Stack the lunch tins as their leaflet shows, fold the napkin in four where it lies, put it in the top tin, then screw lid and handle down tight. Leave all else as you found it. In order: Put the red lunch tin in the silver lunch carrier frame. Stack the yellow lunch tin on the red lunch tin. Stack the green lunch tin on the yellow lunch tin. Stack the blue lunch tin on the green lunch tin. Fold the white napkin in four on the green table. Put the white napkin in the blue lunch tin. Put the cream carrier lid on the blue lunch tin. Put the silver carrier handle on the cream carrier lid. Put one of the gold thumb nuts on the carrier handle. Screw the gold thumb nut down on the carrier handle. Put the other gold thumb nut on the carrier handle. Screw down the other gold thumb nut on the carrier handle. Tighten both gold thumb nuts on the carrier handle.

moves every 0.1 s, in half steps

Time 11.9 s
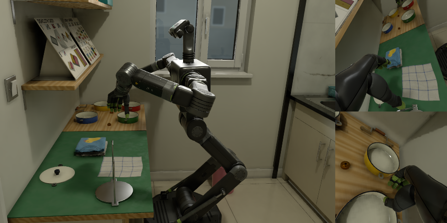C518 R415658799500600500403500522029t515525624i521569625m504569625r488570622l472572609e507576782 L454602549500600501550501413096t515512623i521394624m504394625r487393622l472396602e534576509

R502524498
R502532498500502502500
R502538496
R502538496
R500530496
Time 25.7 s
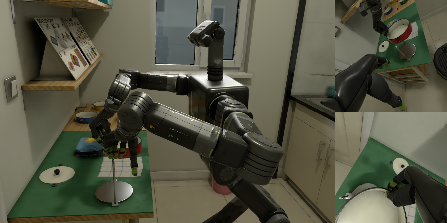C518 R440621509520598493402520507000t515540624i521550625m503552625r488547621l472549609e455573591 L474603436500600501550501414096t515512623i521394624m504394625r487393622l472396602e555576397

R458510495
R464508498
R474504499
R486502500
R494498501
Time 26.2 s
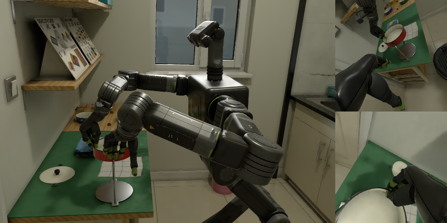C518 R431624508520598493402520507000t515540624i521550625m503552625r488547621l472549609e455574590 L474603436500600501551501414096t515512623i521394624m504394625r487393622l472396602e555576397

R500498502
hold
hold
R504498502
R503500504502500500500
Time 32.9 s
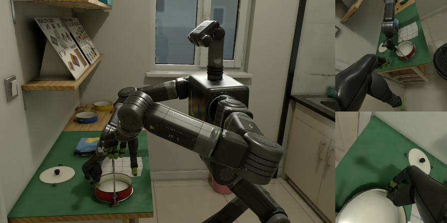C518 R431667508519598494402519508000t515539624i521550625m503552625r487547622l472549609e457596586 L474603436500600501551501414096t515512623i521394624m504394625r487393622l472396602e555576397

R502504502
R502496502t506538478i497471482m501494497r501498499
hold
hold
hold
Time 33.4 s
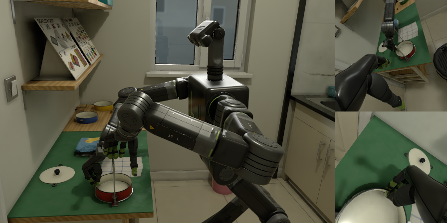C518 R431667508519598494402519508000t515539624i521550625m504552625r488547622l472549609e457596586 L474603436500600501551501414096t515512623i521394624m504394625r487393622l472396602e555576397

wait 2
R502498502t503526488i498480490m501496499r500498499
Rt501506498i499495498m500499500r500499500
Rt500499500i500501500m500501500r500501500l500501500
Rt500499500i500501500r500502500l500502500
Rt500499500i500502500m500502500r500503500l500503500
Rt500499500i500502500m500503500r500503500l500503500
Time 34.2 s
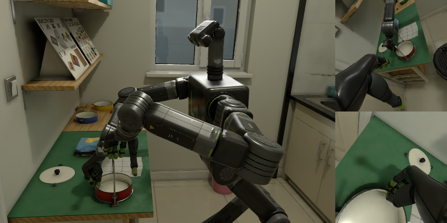C518 R431667508519598494402519508002t515536624i521552625m504553625r488549622l472551609e457596586 L474603436500600501551501414096t515512623i521394624m504394625r487393622l472396602e555576397

Rt500494500i500509500m500508500r500508500l500507500
Rt500489500i500515500m500512500r500520501l500515500
Rt500489500i500515500m500513500r500516500l500517500
Rt500494500i500509500r500509499
Rr500504499l501507500
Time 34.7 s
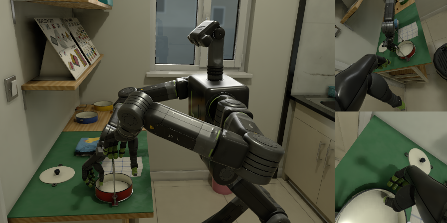C518 R431667508519598494402520508029t515525624i521568625m504568625r488567622l472569609e457596586 L474603436500600501551501414096t515512623i521394624m504394625r487393622l472396602e555576397

Rr500503500
hold
hold
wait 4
R502496500
R502488502
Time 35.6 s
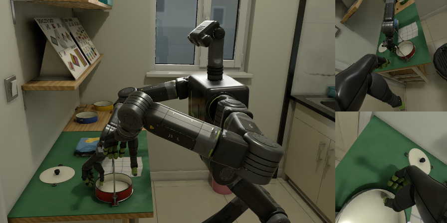C518 R431667508519598494402520508030t515524624i521569625m504569625r488570622l473572609e457596586 L474603436500600501551501414096t515512623i521394624m504394625r487393622l472396602e555576397

R500480502
R500470502
R498460502
R496446502
R496436502
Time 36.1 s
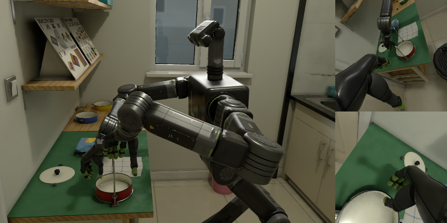C518 R430657508519598494402520508030t515524624i521569625m504569625r488570622l473572609e456592587 L474603436500600501551501414096t515512623i521394624m504394625r487393622l472396602e555576397

R492426501e494458499
R490420501
R486418498
R488426497
R488436499
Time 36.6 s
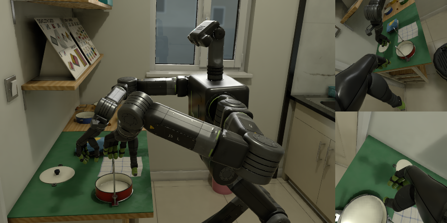C518 R428639507519598494402519508030t515524624i521569625m504569625r488570622l473572609e455582587 L474603436500600501551501414096t515512623i521394624m504394625r487393622l472396602e555576397

R492450501
R496470502
hold
hold
R498502516
R496504532e499496524
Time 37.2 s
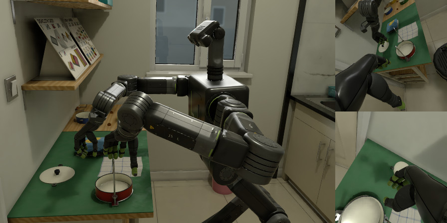C518 R426633508519598494402520508030t515524624i521569625m504569625r488570622l473572609e455580588 L474603436500600501551501414096t515512623i521394624m504394625r487393622l472396602e555576397

R493504556
R489502575
R485506593500498500500
R482512601500494500500e515504588
R481520605500488500500
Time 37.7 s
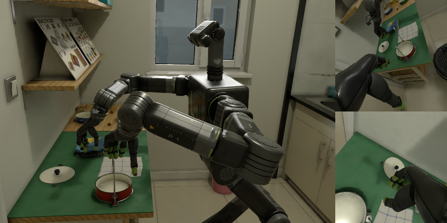C518 R423635525519598494402519507030t515524624i521569625m504569625r488570622l473572609e457580606 L474603436500600501550501414096t515512623i521394624m504394625r487393622l472396602e555576397

R481526605500484500500
R484532603500476500500
R482530601500470500500
R484530597500466500500e539506579
R487528587500466500500
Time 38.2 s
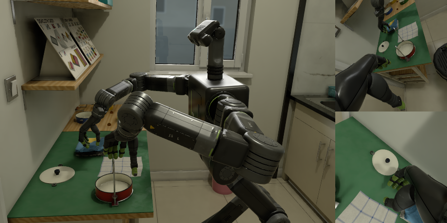C518 R418643553520598499403519484030t515524624i521569625m504569625r488570622l473572609e466583629 L474603436500600501550501414096t515512623i521394624m504394625r487393622l472396602e555576397

R488524581500466500500
R486518581500464500500
R487516577500464500500
R487516573500464500500
R486514567500464500500
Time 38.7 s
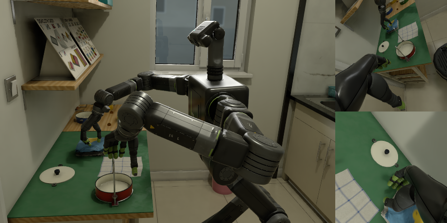C518 R414649573519598505413520455030t515524624i521569625m504569625r488570622l473572609e475585642 L474603436500600501551501414096t515512623i521394624m504394625r487393622l472396602e555576397

R484512565502464500500
R483508560500464500500
R481506556500464500500e509500509
R481506554500464502500
R480504552500464502500
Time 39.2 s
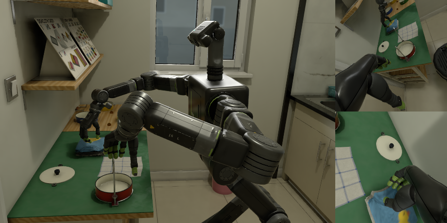C518 R410651587517598511429520432030t515524624i521569625m504569625r488570622l473572609e479586646 L474603436500600501551501414096t515512623i521394624m504394625r487393622l472396602e555576397

R480506552500464500500
R479506554500462500500
R482506550500464500500
R482504550502464500500
R485502542502466500500
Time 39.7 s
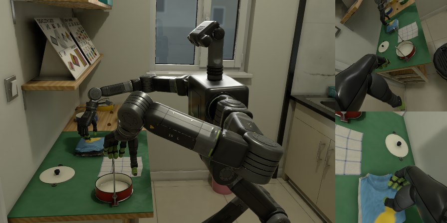C518 R404653601513598515454519413030t515524624i521569625m504569625r488570622l473572609e477589643 L474603436500600501551501414096t515512623i521394624m504394625r487393622l472396602e555576397

R485502539500470500500
R488502529500478502500
R492500519500486502500
hold
hold
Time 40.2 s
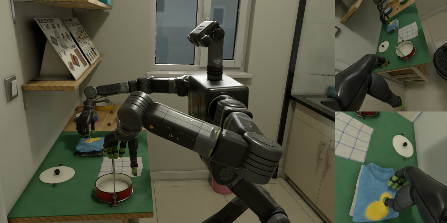C518 R401654609509598517473519406030t515524624i521569625m504569625r488570622l473572609e474590640 L474603436500600501551501414096t515512623i521394624m504394625r487393622l472396602e555576397

R502498500
hold
hold
B500499500
B500494500
B500488500
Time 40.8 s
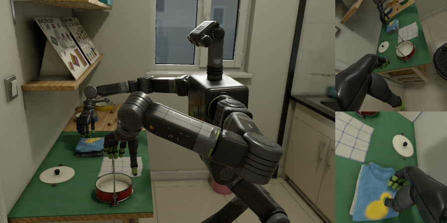C518 R401654609509598518473520406030t515524624i521569625m504569625r488570622l473572609e474590641 L474603437500600501551501414096t515512623i521394624m504394625r487393622l472396602e555576398

B499481500
B499474500
B499467499
B499462499
B499457499
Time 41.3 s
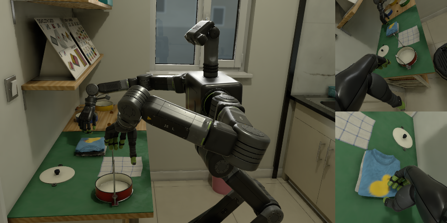C518 R399654626509598518472519406030t515524624i521569625m504569625r488570622l473572609e472590655 L471603454500600501550501414096t515512623i521394624m504394625r487393622l472396602e552576412

B499451500
B498447500
B498442500
B498439499
B498435499
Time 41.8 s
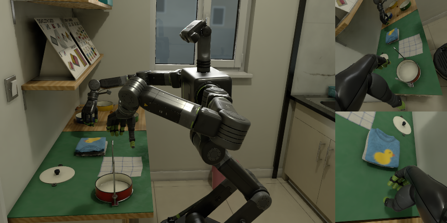C518 R394654656509598518472520406030t515524624i521569625m504569625r488570622l473572609e468590684 L467603483500600501550501414096t515512623i521394624m504394625r487393622l472396602e548576441

B498432499
B498431499
B498430499
R502498500 B498429499
B498429499
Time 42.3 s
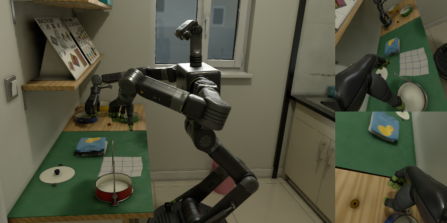C518 R390654690509598518472519406030t515524624i521569625m504569625r488570622l473572609e463590721 L461603517500600501550501413096t515512623i521394624m504394625r487393622l472396602e542576477

B498429499
B498429499
B498432499
B498434499
B498437500
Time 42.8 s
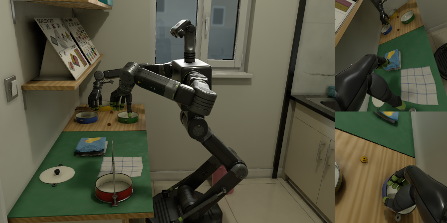C518 R384654730509598517472519406030t515524624i521569625m504569625r488570622l473572609e458590757 L455602557500600501550501413096t515512623i521394624m504394625r487393622l472396602e537576514

B498440500
B498443499
B498449499
B499453499
B499459500
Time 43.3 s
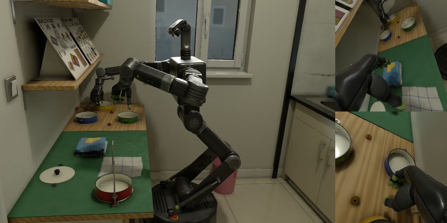C518 R381654756509598517471519406030t515524624i521569625m504569625r488570622l473572609e455590786 L452602583500600501549501413096t515512623i521394624m504394625r487393622l472396602e532576542

B499465500
B499471500
B499478499
B500484500
B500490500
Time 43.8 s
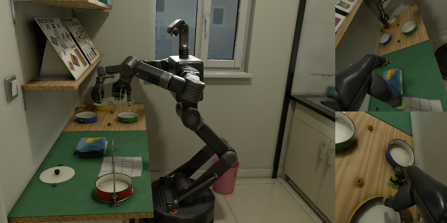C518 R379654771509598517471519406030t515524624i521569625m504569625r488570622l473572609e453590801 L450602597500600501549501413096t515512623i521394624m504394625r487393622l472396602e530576557

hold
hold
hold
hold
hold
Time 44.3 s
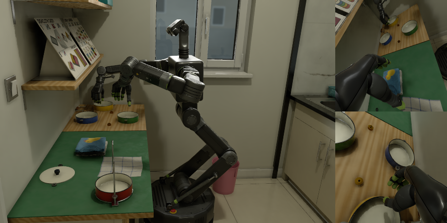C518 R379654771509598517471519406030t515524624i521569625m504569625r488570622l473572609e453590802 L450603598500600501549501413096t515512623i521394624m504394625r487393622l472396602e530576558

hold
R498502504
R493504505
R487510508500498500500
R480516514
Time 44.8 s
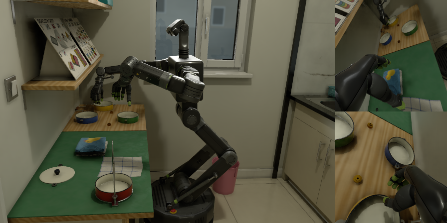C518 R377656773509598517472519406030t515524624i521569625m504569625r488570622l473572609e451591800 L450603598500600501549501413096t515512623i521394624m504394625r487393622l472396602e530576558

R478522513500498500500
R480526514500496500500
R485530510
R487534507
R494534503
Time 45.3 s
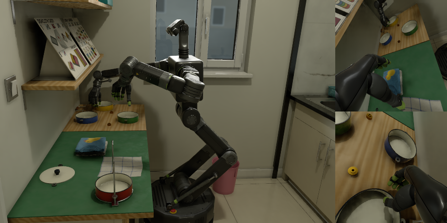C518 R372664775509598517474519405030t515524624i521569625m504569625r488570622l473572609e446595791 L450603598500600501549501413096t515512623i521394624m504394625r487393622l472396602e530576558

R500532504
R503522504
R504516502
hold
hold
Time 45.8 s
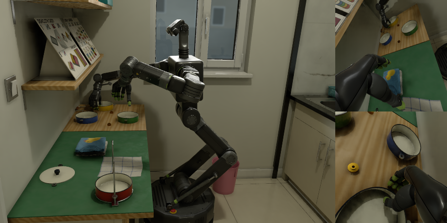C518 R373669775509598518474519405030t515524624i521569625m504569625r488570622l473572609e445598788 L450603598500600501549501413096t515512623i521394624m504394625r487393622l472396602e530576558

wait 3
Rt500506500i500495500m500495500r500495500l500495500
hold
Rt500506500i500495500m500495500r500495500l500495500
Rt500505500i500495500m500495500r500495500l500495500
Rt500504500i500495500m500495500r500495500l500495500
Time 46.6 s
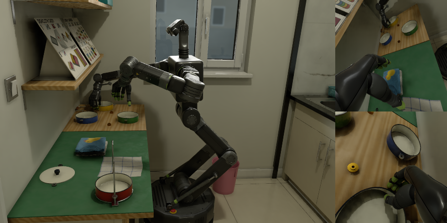C518 R373669775509598518474519405017t515531625i521563626m504563625r488563622l473566609e445598788 L450603598500600501549501413096t515512623i521394624m504394625r487393622l472396602e530576558

Rt500505500i500494500m500495500r500495500l500495500
Rt500505500i500494500m500495500r500495500l500494500
Rt500505500i500494500m500495500r500495500l500494500
Rt500505500i500494500m500495500r500495500l500494500
Rt500505500i500495500m500495500r500494500l500495500
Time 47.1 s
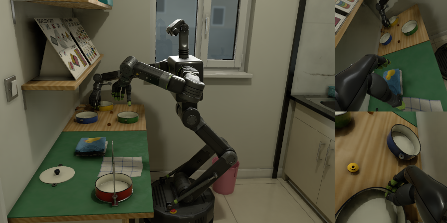C518 R373669776509598518474519405002t515538625i521554626m504555625r488555622l472556610e445598788 L450603598500600501549501413096t515512623i521394624m504394625r487393622l472396602e530576558

Rt500502499i500498499m500499500r500494500l500495500
Rt502517493i499490496m501497498r500495500l500496500
Rt504532483i499482491m501493495
Rt506541475i498476487m501490494
Rt507539476
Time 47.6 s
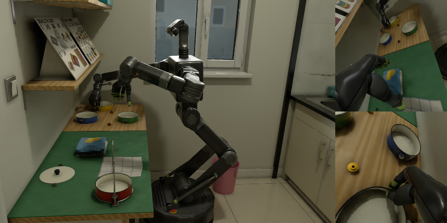C518 R373669776509598518474519405000t514541624i518553625m504553624r487549622l472551610e445598788 L450603598500600501549501413096t515512623i521394624m504394625r487393622l472396602e530576558

Ri501475487m500489494r500499500l500499500
Rr501493496
hold
R502496498
Rm502492496r501497499
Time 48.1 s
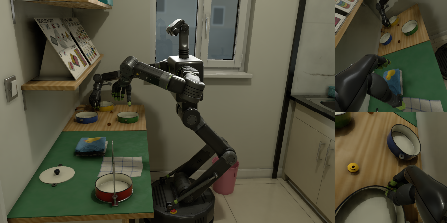C518 R373669775509598517474519405000t516542624i521553626m502551623r487546620l472550610e446598788 L450603598500600501549501413096t515512623i521394624m504394625r487393622l472396602e530576558

R502496500
hold
hold
R500490502
R500484502t505539476m502492496r500498499
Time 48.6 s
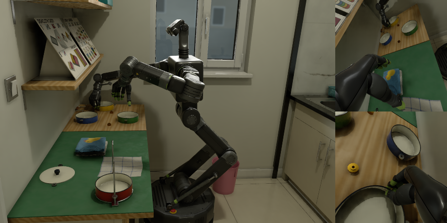C518 R373668775509598517474519405000t516542624i521553626m503552624r488546621l472550610e446598789 L450603598500600501549501413096t515512623i521394624m504394625r487393622l472396602e530576558

R502474502502500500500
R504468500
R508458499t504539476r501500500
R513454495
R517454490502500498500
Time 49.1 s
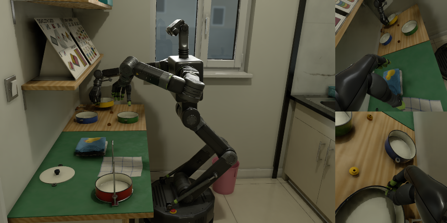C518 R374660775509598518474520405000t516542624i522553626m504552624r488547621l472550610e448594794 L450603598500600501549501413096t515512623i521394624m504394625r487393622l472396602e530576558

R524460487i497475486r501496498e518476532
R530466484
R534470482
R534472484
R530476485
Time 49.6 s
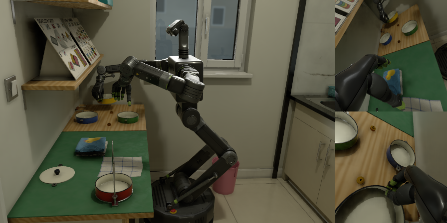C518 R381652771509598519474521406000t516542624i522553626m504552624r488546621l472550610e453590803 L450603598500600501549501413096t515512623i521394624m504394625r487393622l472396602e530576558

R522480489
R515486492
R508490497i497474486r500498499
hold
hold
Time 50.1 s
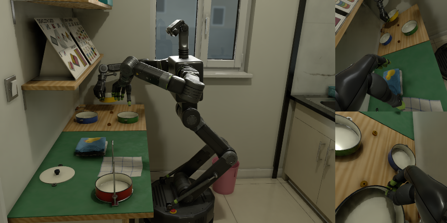C518 R384649769509598519474521406000t516542624i521553626m504552624r488546621l472550610e456589805 L450603598500600501549501413096t515512623i521394624m504394625r487393622l472396602e530576558

hold
hold
hold
R502498498
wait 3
B500501500
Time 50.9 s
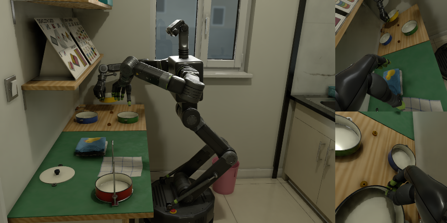C518 R384649769510598519474521406000t516542624i521553626m504552624r488546621l472550610e455589805 L450603598500600501549501413096t515512623i521394624m504394625r487393622l472396602e530576558

B500506500
B500512500
Rt503538477 B500519500
B501525499
B501531499
